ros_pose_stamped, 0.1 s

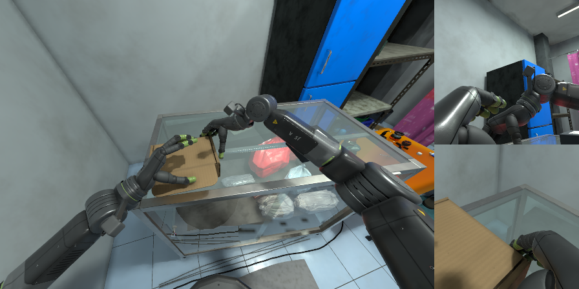R 553 97 58, -35 35 -87, 70 71 0, 96, tips 15 -13 123, 21 105 124, 4 106 126, -13 107 122, -27 101 104. L 426 125 121, 46 -82 -34, -60 -1 -80, 95, tips 17 4 124, 21 -106 124, 4 -106 125, -13 -107 122, -28 -103 103. Base. Head 8 32. Camera 183 14 426, 72 12 -69, 14 -99 -3
right_pose: {position: {x: 0.5525, y: 0.0971, z: 0.0584}, orientation: {x: -0.367, y: -0.894, z: -0.098, w: 0.239}}
right_gripper: {position: 0.0960}
right_thumb: {thumb_x: 0.0147, thumb_y: -0.0127, thumb_z: 0.1228}
right_index: {index_x: 0.0215, index_y: 0.1054, index_z: 0.1239}
right_middle: {middle_x: 0.0043, middle_y: 0.1065, middle_z: 0.1256}
right_ring: {ring_x: -0.0125, ring_y: 0.1067, ring_z: 0.1220}
right_little: {little_x: -0.0270, little_y: 0.1014, little_z: 0.1038}
left_pose: {position: {x: 0.4259, y: 0.1250, z: 0.1208}, orientation: {x: 0.416, y: -0.704, z: 0.575, w: 0.011}}
left_gripper: {position: 0.0949}
left_thumb: {thumb_x: 0.0170, thumb_y: 0.0037, thumb_z: 0.1240}
left_index: {index_x: 0.0208, index_y: -0.1061, index_z: 0.1240}
left_middle: {middle_x: 0.0041, middle_y: -0.1062, middle_z: 0.1250}
left_ring: {ring_x: -0.0129, ring_y: -0.1071, ring_z: 0.1219}
left_little: {little_x: -0.0279, little_y: -0.1032, little_z: 0.1029}
base: {forward: 0.0000, left: 0.0000, turn_left: 0.000}
head: {pan: 0.139, tilt: 0.559}

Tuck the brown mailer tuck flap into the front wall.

right_pose: {position: {x: 0.5530, y: 0.0972, z: 0.0580}, orientation: {x: -0.367, y: -0.894, z: -0.098, w: 0.239}}
right_thumb: {thumb_x: 0.0148, thumb_y: -0.0126, thumb_z: 0.1229}
right_index: {index_x: 0.0216, index_y: 0.1055, index_z: 0.1239}
right_middle: {middle_x: 0.0044, middle_y: 0.1063, middle_z: 0.1257}
right_little: {little_x: -0.0278, little_y: 0.1045, little_z: 0.1018}
left_pose: {position: {x: 0.4265, y: 0.1219, z: 0.1151}, orientation: {x: 0.397, y: -0.735, z: 0.550, w: -0.015}}
left_gripper: {position: 0.0960}
left_thumb: {thumb_x: 0.0113, thumb_y: 0.0073, thumb_z: 0.1230}
left_index: {index_x: 0.0207, index_y: -0.1063, index_z: 0.1242}
left_middle: {middle_x: 0.0041, middle_y: -0.1061, middle_z: 0.1254}
left_ring: {ring_x: -0.0128, ring_y: -0.1063, ring_z: 0.1219}
left_little: {little_x: -0.0283, little_y: -0.1044, little_z: 0.1019}
base: {forward: 0.0000, left: 0.0001, turn_left: 0.000}
